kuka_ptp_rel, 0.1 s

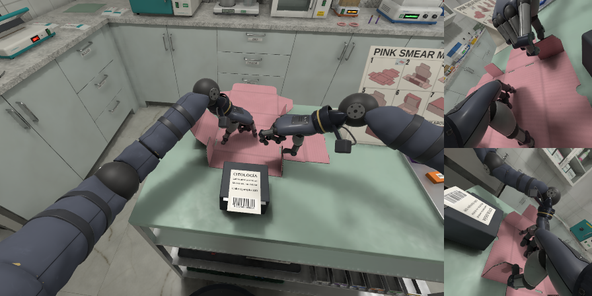R joints 65 59 -69 107 103 -50 -35, 504 -154 940, 7 19 -98, 32 92 21, 26, tips 17 20 106, 16 79 108, 6 44 74, -10 40 66, -21 39 60. L joints 57 4 -46 66 60 -74 -32, 605 -62 882, 1 0 -100, -29 96 -1, 72, tips 14 13 123, 14 -104 124, 6 -44 73, -10 -41 64, -22 -39 58. Torso joints 670. Base. Head 0 49. Camera 123 1 1379, 66 0 -75, 0 -100 0

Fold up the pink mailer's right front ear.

R: PTP_REL {A1 -0.21, A2 -1.43, A3 -0.59, A4 -0.36, A5 -1.53, A6 0.76, A7 1.12}
R: GRIP(29.8)
R: SET_thumb({thumb_x -0.3, thumb_y -1.4, thumb_z 0.4})
L: PTP_REL {A1 -0.01, A2 0.06, A3 0.00, A4 0.19, A5 -0.02, A6 -0.06, A7 0.11}
L: GRIP(68.0)
